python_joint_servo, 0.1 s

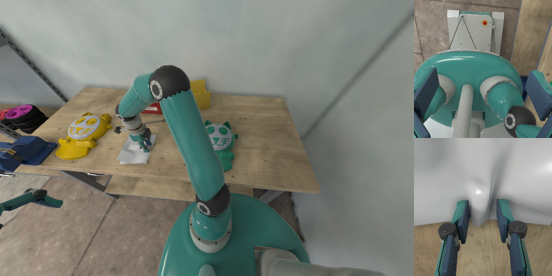R joints 29 18 105 -23 49 -19, 407 -442 916, 1 0 -100, 7 -100 0, 32. L joints -50 29 67 -13 99 50, 367 -55 1204, 0 0 -100, 0 -100 0, 96. Torso joints 528. Camera 67 -74 1498, 6 -61 -79, -100 -9 0
right.servo_j([0.514, 0.323, 1.830, -0.405, 0.848, -0.335])
right.gripper.move(0.032)
left.servo_j([-0.879, 0.509, 1.171, -0.221, 1.730, 0.873])
left.gripper.move(0.096)
torso.move(0.528)

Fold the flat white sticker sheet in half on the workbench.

right.servo_j([0.520, 0.333, 1.826, -0.400, 0.849, -0.341])
right.gripper.move(0.028)
left.servo_j([-0.879, 0.512, 1.164, -0.221, 1.734, 0.872])
